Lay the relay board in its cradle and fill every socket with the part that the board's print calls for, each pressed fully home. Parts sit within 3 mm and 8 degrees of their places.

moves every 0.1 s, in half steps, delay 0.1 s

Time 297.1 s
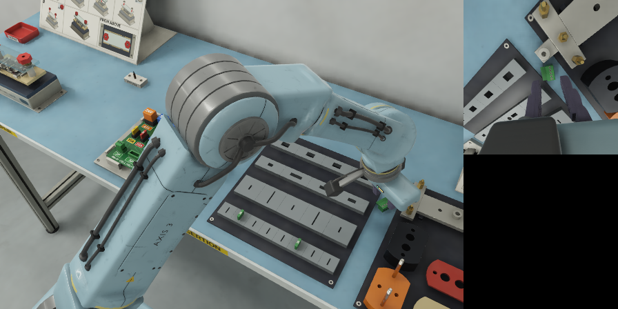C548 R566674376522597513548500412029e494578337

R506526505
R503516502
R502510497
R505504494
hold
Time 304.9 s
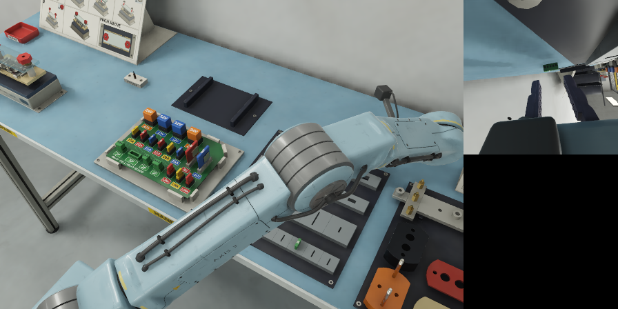C548 R561671416452559565420500440034e520611344

R489510509
R487514515500502500500
R484518518
R484518518
R486516517
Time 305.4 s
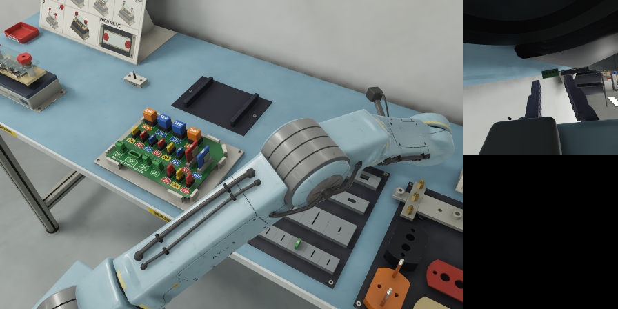C548 R557675420452558566419500441034e519611346

R488512513
R491506506
R494502498
R497500498
hold
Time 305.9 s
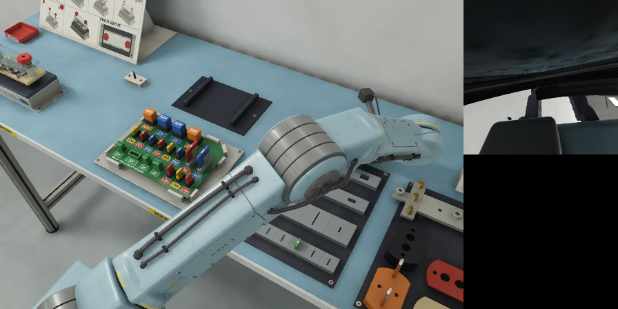C548 R555676421452559566419500441034e518610347

hold
R500500500500500500466
hold
hold
hold
hold
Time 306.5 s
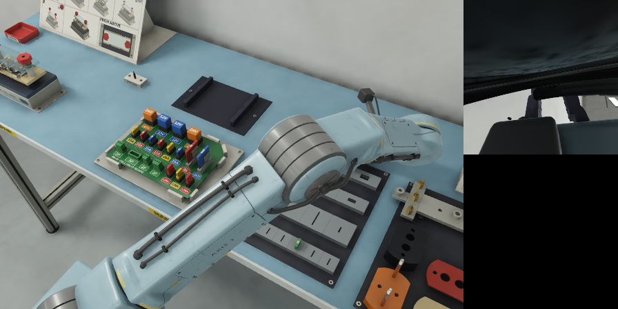C548 R555676421452559566419500441026e518610347

hold
hold
hold
R500490500
R498472499
R497436498500500497500
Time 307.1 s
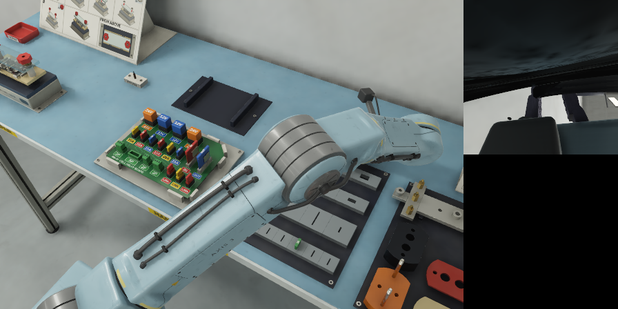C548 R555675421452558566419500441026e518609347

R491406499502498494500
R468392497504492484500
R440404494507486470500
R413438494510480458500
R399470494511474451500
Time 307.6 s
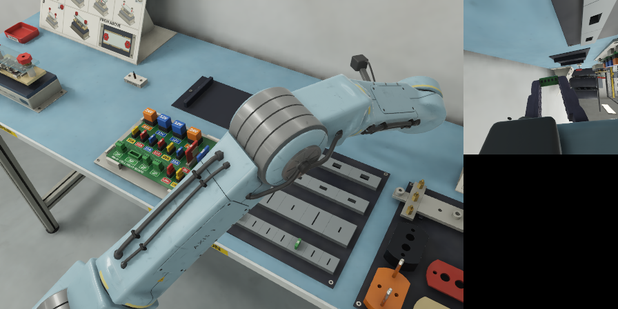C548 R543650420460564565427521434026e503587342

R384488493510470445500
R371494491510466438500e398416464
R365498489508464434500e395424461
R369498487504464436500
R370498485500462436500
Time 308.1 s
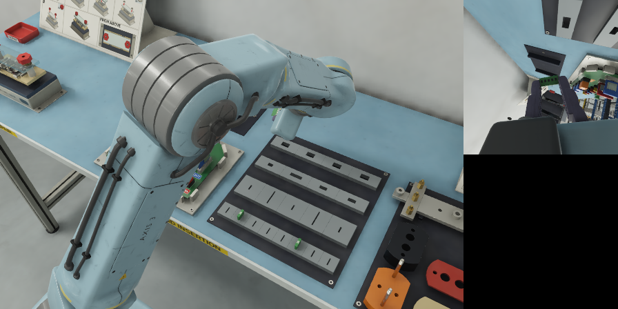C548 R513649418478575562468555423026e475566333

R373500485498460437500
R372500486496458438500
R373502488493460441500
R388500488495466449500
R420498492494476464500
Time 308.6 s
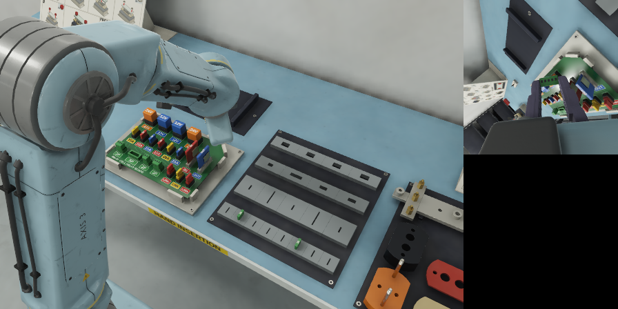C548 R478649414502583556531553421026e450557324

R447498494493484475500
R456498496495484479500
R456496493495484479500
R456496493494486478500
R455500497494486478500
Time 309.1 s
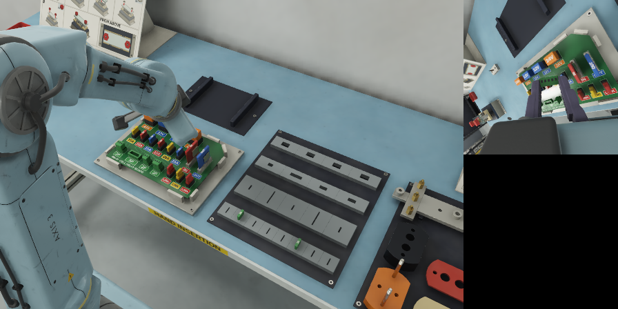C548 R462648412513584553557538427026e441556321

R455504497494486481500
R458506497494486481500
R458506497492486480500
R457506498492486480500
R454508499492486480500
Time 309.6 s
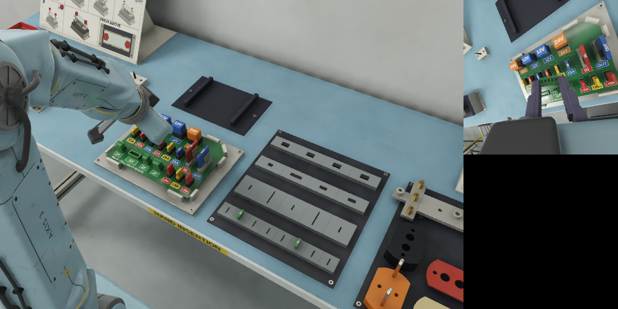C548 R451649411521584551571523433026e438556321

R445522495492482477500
R436540493490480473500e476508537
R443552493492482477500
R458560497493488483500
R481550499496494492500
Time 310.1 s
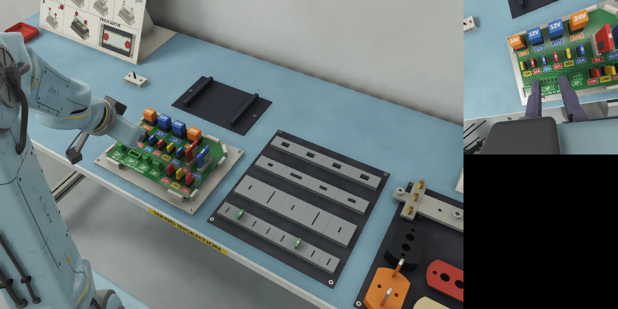C548 R437658409531582549583502444026e433558331

R496530499
R498514499
hold
hold
hold
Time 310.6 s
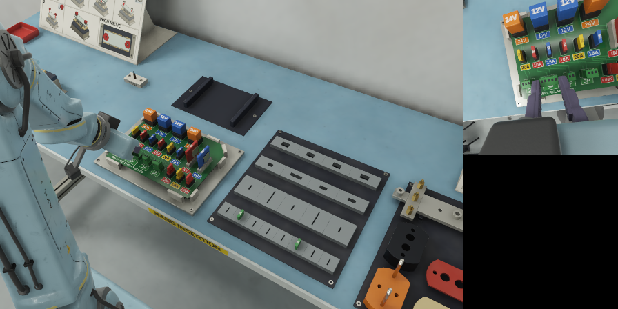C548 R436664409531582548584500445026e432559335

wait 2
R500502500501500498500
R500506500
R498510499501500498500
R498510499503500500500
R499510502
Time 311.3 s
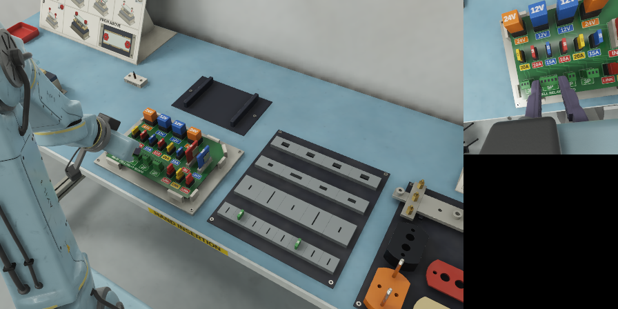C548 R436665409532581549584500445026e431559336

R499508502
R500506500
R500506500
R500506500
R500506500
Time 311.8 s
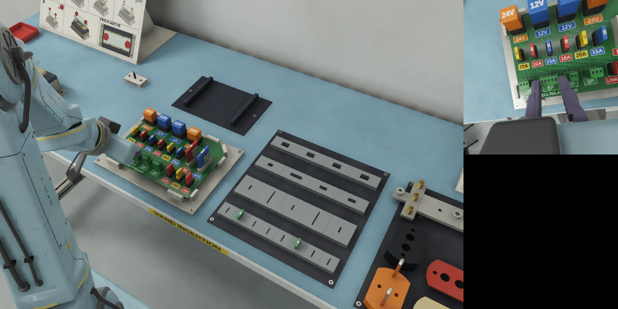C548 R436667409532581550584500445026e431560338

R500508500
R500510500
R500512500
R498516499
R500518500
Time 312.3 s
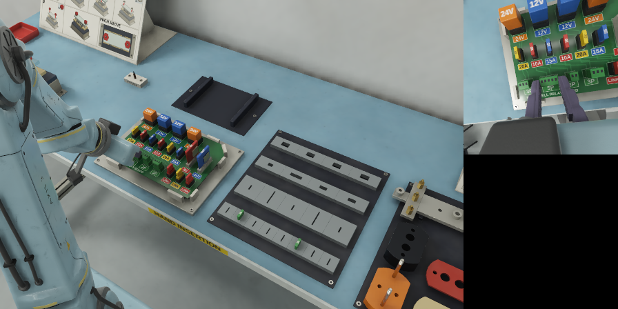C548 R436668409533580550584500445026e430560339

R500516500
R500500500500500500500
R500500500499500502500
hold
hold
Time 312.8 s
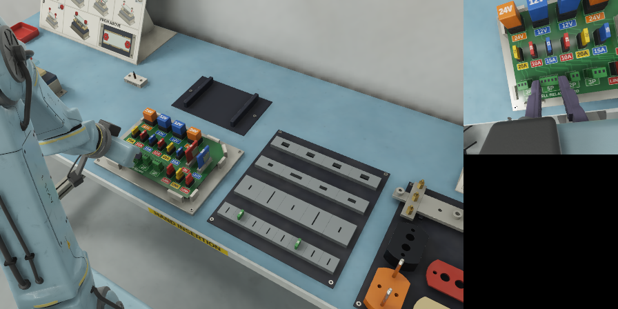C548 R435669409532580550584500445026e430560339

hold
hold
R500500500500500500514
R498500499500500500506
hold
R500500500
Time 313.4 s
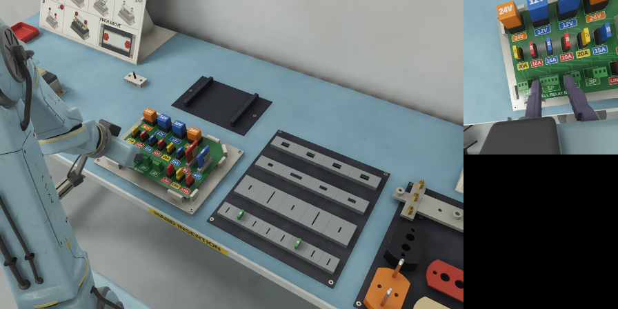C548 R435669409532580550584500445032e430560339

hold
R499492502
R499480502
R506460499497500500500
R518442496495500504540
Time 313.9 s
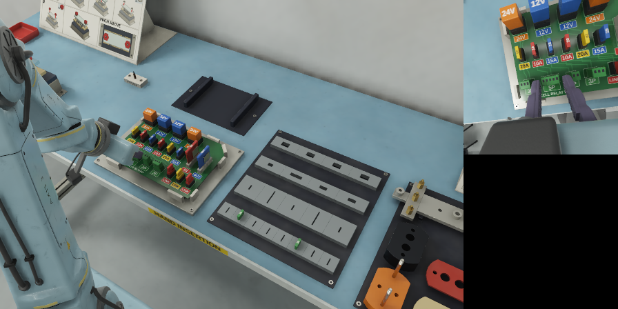C548 R435666409532581550584500445032e431559335

R539446491494500505500
R557460487490500507500
R566472484487500508500
R568478480487500508500
R572482478486500509500
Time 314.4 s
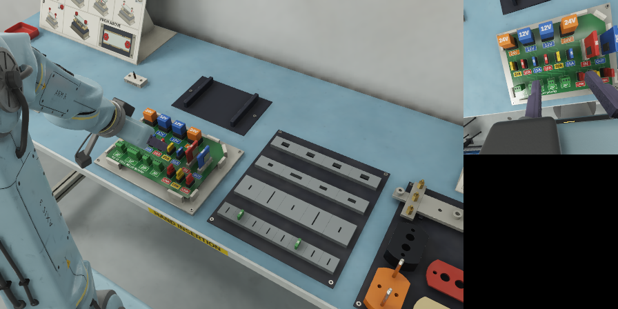C548 R448654406528586542583500445072e437556322

R574486477486498509500
R575484475486498509500
R579478476483500510500
R581476477483500510500
R590474474482500512500
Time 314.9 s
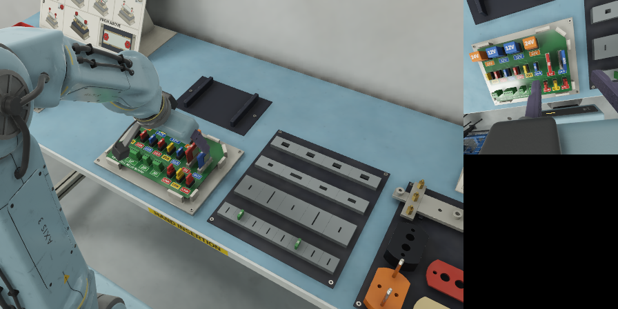C548 R469649400519594529583500445072e441556320

R608470467478500514500
R623468466477498515500
R628470466476498517500
R618472467477500515500
R600476471479500512500
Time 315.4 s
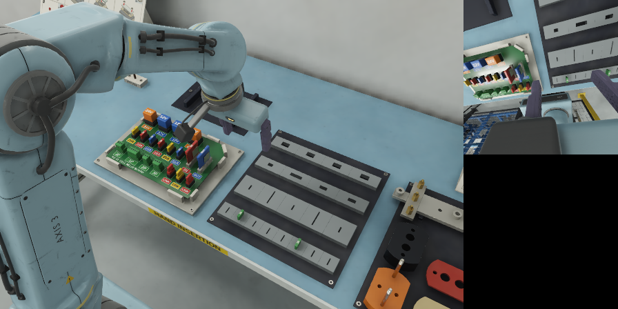C548 R503640390504600508583501445072e451558329

R572482478484498508500
R542490486
R517496493497500500500
R505498496
hold
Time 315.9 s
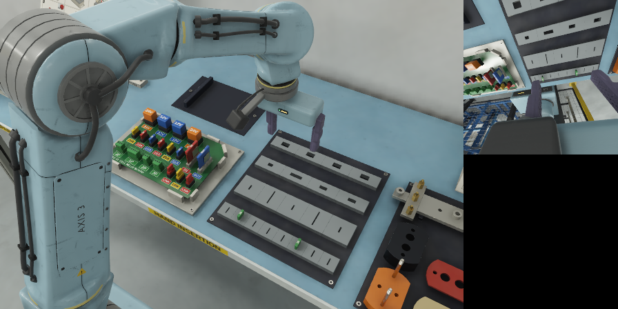C548 R514637387500600500584500445072e457560334

hold
R500500500
hold
hold
hold
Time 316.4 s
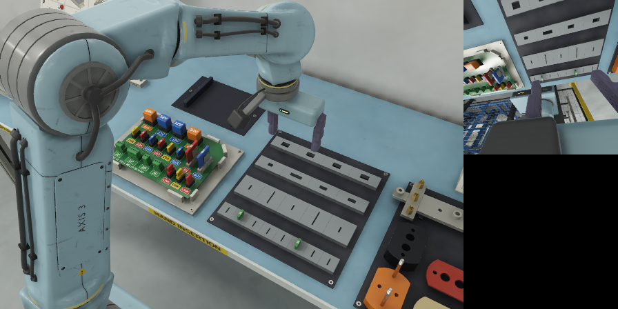C548 R514637387500600500584500445072e457560333

hold
hold
hold
hold
hold
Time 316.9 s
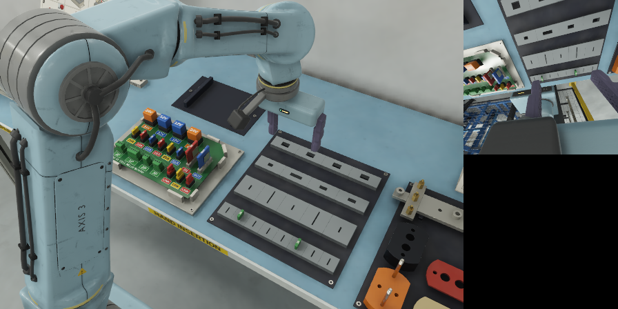C548 R514637387500600500584500445072e457560333

done
